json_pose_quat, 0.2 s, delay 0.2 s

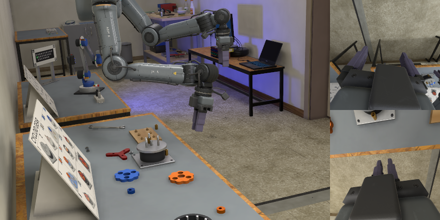R 352 -450 934, -23 -13 -96, -33 94 -5, 18. L 539 -4 1089, 0 0 -100, 0 -100 0, 94. Base. Camera 168 -2047 1488, 4 96 -28, 100 -6 -7
{"right": {"position": [0.352, -0.450, 0.934], "rotation": [0.124, 0.161, -0.978, 0.046], "gripper": 0.018}, "left": {"position": [0.539, -0.004, 1.089], "rotation": [0.000, 1.000, 0.000, 0.000], "gripper": 0.094}, "base": [0.000, 0.000, 0.000]}

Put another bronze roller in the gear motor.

{"right": {"position": [0.277, -0.480, 0.921], "rotation": [0.162, 0.233, -0.958, 0.047]}}
